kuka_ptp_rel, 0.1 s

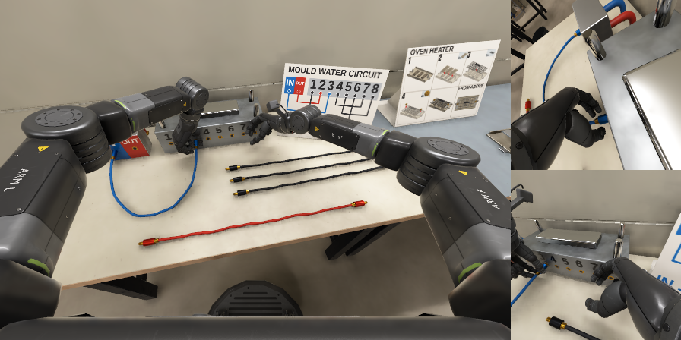R joints 72 24 -88 68 -93 27 -139, 606 13 89, -12 63 -76, 98 19 0, 34, tips 14 23 125, 24 71 125, 6 72 125, -10 40 66, -21 39 60. L joints 83 20 -99 53 -101 91 -32, 591 221 56, 16 -27 -95, 37 -87 31, 27, tips 14 -26 124, 24 -68 125, 6 -68 125, -10 -39 62, -22 -39 57. Torso joints 365. Base. Head 0 52. Camera 71 0 590, 61 0 -79, 0 -100 0

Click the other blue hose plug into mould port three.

L: PTP_REL {A1 -0.02, A2 -0.32, A3 0.05, A4 -0.42, A5 0.27, A6 0.70, A7 0.57}
L: GRIP(26.4)
L: SET_index({index_x -0.3, index_y 1.1, index_z -0.2})
